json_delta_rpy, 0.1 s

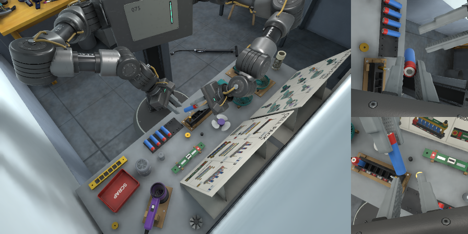R 480 -34 207, 31 49 -81, 84 -54 -1, 24. L 504 31 214, -36 -64 -68, -80 -17 58, 17. Base. Camera 944 -168 924, -51 13 -85, 35 94 -6

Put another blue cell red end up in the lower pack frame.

{"right": {"position": {"x": -1.6, "y": -5.1, "z": -8.7}, "rotation": {"roll": -2.0, "pitch": 2.5, "yaw": -2.9}}, "left": {"position": {"x": -7.3, "y": 6.8, "z": -3.9}, "rotation": {"roll": 3.7, "pitch": -2.0, "yaw": 0.1}, "grip": 0.00}}
